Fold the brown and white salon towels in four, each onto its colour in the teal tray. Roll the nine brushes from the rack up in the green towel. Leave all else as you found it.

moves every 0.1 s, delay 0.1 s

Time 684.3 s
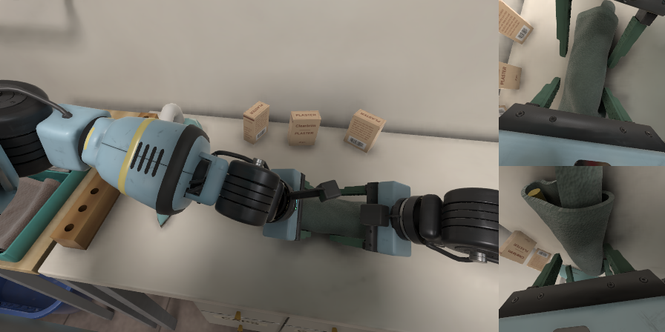C549 R543610313451573547485547413078e633547248 L530610315555577532486546413078e426552312 E509549

R500500500497500500500 L500500500497500501500
R500500500498500500500
L500500500499500500500
hold
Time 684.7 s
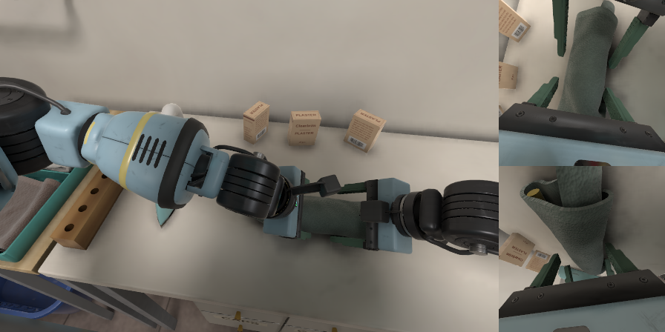C549 R543609313450574545485543411084e633546249 L530609315555579529485543411084e426551312 E509549

L500500500
hold
hold
R500500499499500500506 L500499499500500500506
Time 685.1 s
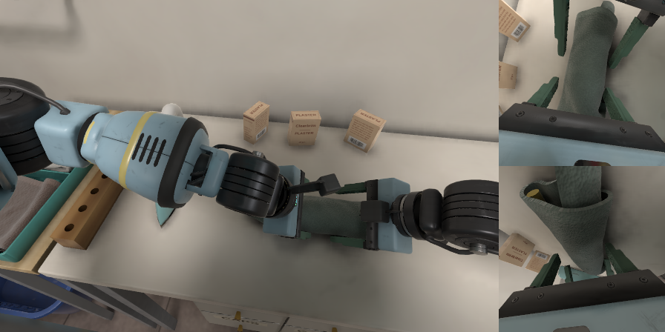C549 R543609313450574544485543411084e633546249 L530609315555579528486542411084e425551312 E509549

R500499498499500500512 L499498498499500500512
R500497498499500500500 L499497498
R500496498498500500500 L499496498498500500500
R501493497 L499493498
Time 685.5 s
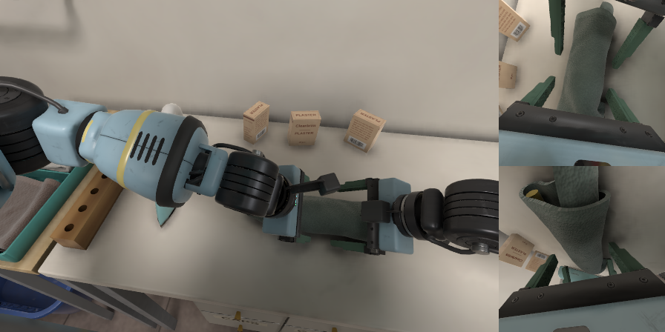C549 R543609312450575544485542411096e633546249 L530609315555579528486541410096e425551312 E509549

R502490497498499501500 L498489499498500501503
R504485497497500501500 L496485499497500501500
R505482498497500500504e502486495 L495482499497500500500e494483499
R506481498497500500500 L494481499497500500500e494483499
